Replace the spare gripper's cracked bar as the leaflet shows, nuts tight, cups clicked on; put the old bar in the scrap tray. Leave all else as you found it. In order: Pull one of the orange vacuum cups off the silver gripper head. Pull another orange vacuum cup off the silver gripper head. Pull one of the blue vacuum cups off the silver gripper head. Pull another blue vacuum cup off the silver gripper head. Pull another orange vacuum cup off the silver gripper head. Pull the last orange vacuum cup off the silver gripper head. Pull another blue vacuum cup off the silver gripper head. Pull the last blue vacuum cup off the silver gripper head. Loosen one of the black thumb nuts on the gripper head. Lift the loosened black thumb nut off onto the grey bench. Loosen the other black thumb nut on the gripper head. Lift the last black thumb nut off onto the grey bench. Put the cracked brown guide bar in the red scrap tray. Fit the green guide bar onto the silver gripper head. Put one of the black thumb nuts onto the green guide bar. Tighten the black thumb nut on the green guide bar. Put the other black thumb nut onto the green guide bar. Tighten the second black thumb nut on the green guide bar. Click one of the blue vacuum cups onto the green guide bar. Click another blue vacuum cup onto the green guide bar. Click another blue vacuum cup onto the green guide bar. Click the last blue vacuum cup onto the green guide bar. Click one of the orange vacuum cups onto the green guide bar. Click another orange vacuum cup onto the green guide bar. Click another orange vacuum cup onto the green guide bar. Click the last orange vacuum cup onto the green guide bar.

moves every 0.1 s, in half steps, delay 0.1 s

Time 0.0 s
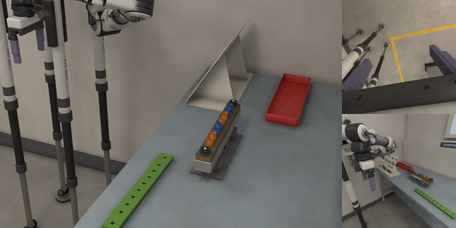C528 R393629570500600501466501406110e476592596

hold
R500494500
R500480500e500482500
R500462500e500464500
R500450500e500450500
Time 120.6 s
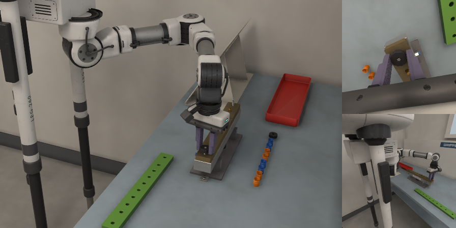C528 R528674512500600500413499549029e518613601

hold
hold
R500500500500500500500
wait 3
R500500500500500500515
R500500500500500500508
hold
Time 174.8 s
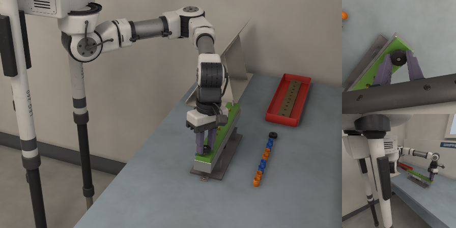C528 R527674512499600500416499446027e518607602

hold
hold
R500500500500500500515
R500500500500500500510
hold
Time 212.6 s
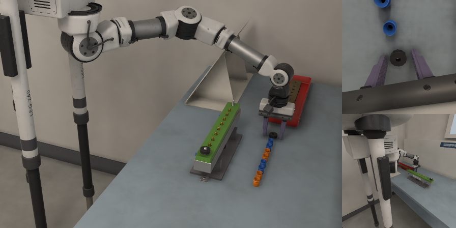C528 R593701577500600500406500535046e515610610

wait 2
R500500500500500500460
R500500500500500500460
R500500500500500500460
hold
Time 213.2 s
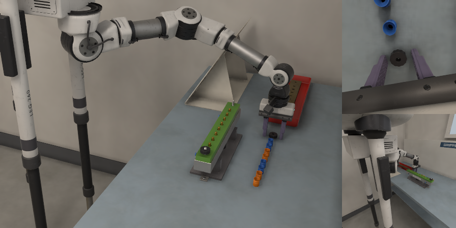C528 R593701577500600500406500535044e515610610

R500500500500500500463
hold
R500486500
R500460500
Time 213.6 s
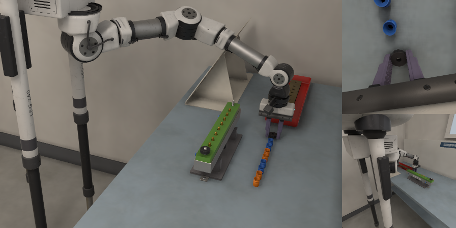C528 R593701577500600500406500535027e515610610

R498430500
R496406501
R489396504
R475392507
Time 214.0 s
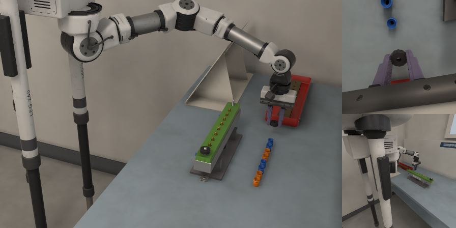C528 R592687578500600500406500535027e513603612

R452404514500488500500
R429422521500464500500
R407448527500446502500e431442563
R398472531498438502500e426476576
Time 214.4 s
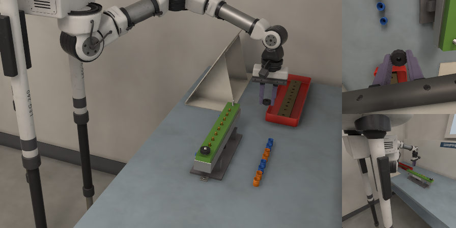C528 R582669581501600500402501520027e505589619

R400490530498440502500e426498576
R408500529498444500500e430510569
R423506522498456500500e445512552
R444514515498470502500e459508537
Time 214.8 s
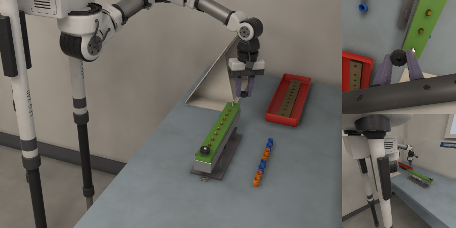C528 R563666587501600500402501481027e490585633

R467514509500484502500e479502517
R485510505
R496504503500498500500
hold
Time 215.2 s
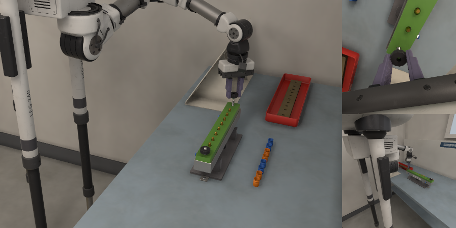C528 R556668589500600500404500471027e485586638

R500500500
hold
R502504500
R504508499
R504512499
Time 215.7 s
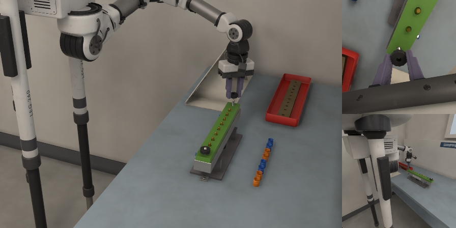C528 R557669589500600500404500471027e485586638

R502512502
R500512502
R500512500
R500512500
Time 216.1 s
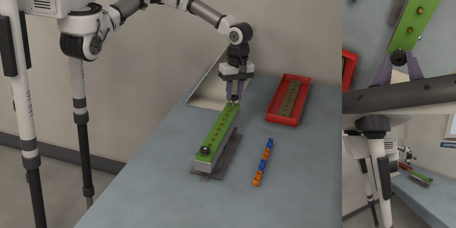C528 R557671589500600500404500471027e486588638

R500512500
R500512500
R500512500
R500510500
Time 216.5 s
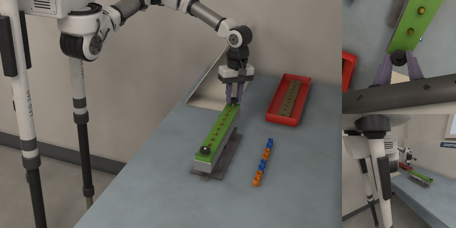C528 R557674589500600500404500471027e486589639

R500506500
hold
hold
R500502500500544500500
R500504498502590500500
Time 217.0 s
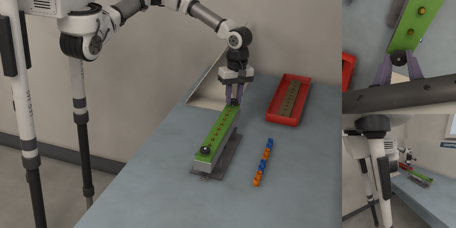C528 R557674589500600500404500471027e486589639

R500504498502616500500
R500504498502618500500
R500504498502618500500
R498504498502618500500
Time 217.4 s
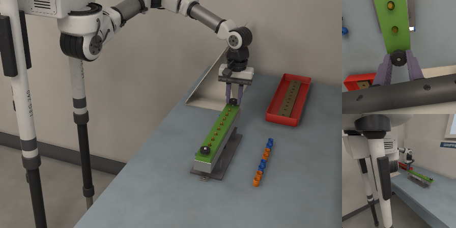C528 R557674589500600500407500538027e486593640

R498504498502618502500
R498504498502618502500
R498504500502618502500e501526506
R498504500502618502500
